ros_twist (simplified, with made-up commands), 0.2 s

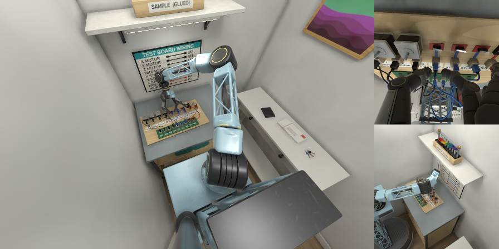R 666 52 76, -48 -2 -87, 3 -100 0, 22, tips 0 -24 176, 30 125 157, 0 21 178, -30 125 157. Base. Camera 5 178 899, 50 -20 -84, -37 -93 0

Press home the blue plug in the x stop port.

twist: {linear: {x: -0.009, y: 0.004, z: -0.021}, angular: {x: 0.00, y: 0.00, z: 0.00}}
gripper: {position: 0.022}
thumb: {thumb_x: 0.000, thumb_y: 0.000, thumb_z: 0.000}
index: {index_x: 0.000, index_y: 0.000, index_z: 0.000}
middle: {middle_x: 0.000, middle_y: 0.000, middle_z: 0.000}
ring: {ring_x: 0.000, ring_y: 0.000, ring_z: 0.000}
cmd_vel: {linear: {x: 0.000, y: 0.000}, angular: {z: 0.00}}
